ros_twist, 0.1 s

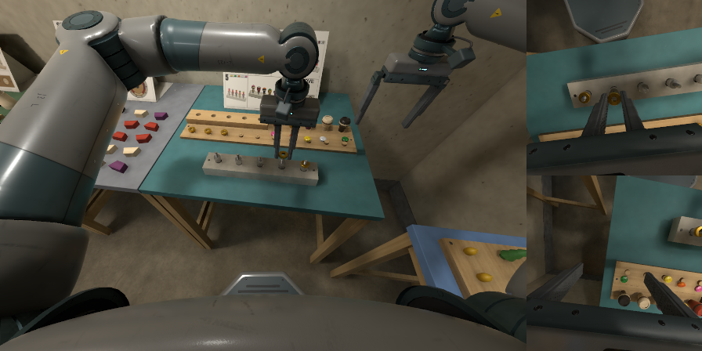R 567 -356 149, 0 1 -100, 13 99 1, 128. L 488 -63 93, 0 0 -100, 13 99 0, 26. Base. Camera 129 -2 471, 59 0 -80, 0 -100 0

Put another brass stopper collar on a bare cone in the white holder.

right_twist: {linear: {x: 0.000, y: 0.000, z: 0.000}, angular: {x: 0.00, y: 0.00, z: 0.00}}
right_gripper: {position: 0.128}
left_twist: {linear: {x: -0.003, y: 0.001, z: -0.039}, angular: {x: 0.00, y: 0.00, z: 0.00}}
left_gripper: {position: 0.000}
cmd_vel: {linear: {x: 0.000, y: 0.000}, angular: {z: 0.00}}
